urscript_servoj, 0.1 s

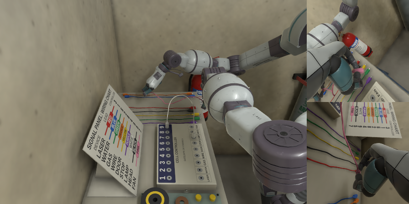R joints 45 41 -23 96 50 -59 -51, 805 -330 95, 51 -28 -82, 49 87 0, 0, tips 24 43 133, 27 72 135, 9 55 79. L joints 96 32 -95 119 81 -46 -27, 500 -127 144, 24 -8 -97, 33 95 0, 1, tips 24 -42 133, 27 -72 136, 9 -56 79. Torso joints 530. Base. Camera 703 747 761, 5 -83 -56, -100 -4 -3
servoj([0.7822, 0.7137, -0.3955, 1.6798, 0.8699, -1.0214, -0.8902]) # right
rq_move(255) # right
set_thumb([0.024, 0.043, 0.133]) # right
set_index([0.027, 0.072, 0.135]) # right
set_middle([0.009, 0.055, 0.079]) # right
servoj([1.6741, 0.5522, -1.6619, 2.0711, 1.4073, -0.7962, -0.4719]) # left
rq_move(253) # left
set_thumb([0.024, -0.042, 0.133]) # left
set_index([0.027, -0.072, 0.136]) # left
set_middle([0.009, -0.056, 0.079]) # left
set_torso([0.530])
set_base([0.000, 0.000, 0.0000])

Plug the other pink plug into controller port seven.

servoj([0.8751, 0.7001, -0.4097, 1.6164, 1.0297, -1.1749, -0.8880]) # right
rq_move(254) # right
set_thumb([0.026, 0.054, 0.128]) # right
set_index([0.029, 0.061, 0.130]) # right
set_middle([0.009, 0.056, 0.078]) # right
servoj([1.6770, 0.5901, -1.6596, 2.1320, 1.3437, -0.7880, -0.4369]) # left
rq_move(255) # left
set_thumb([0.025, -0.047, 0.131]) # left
set_index([0.028, -0.067, 0.133]) # left
set_base([0.000, 0.000, -0.0002])
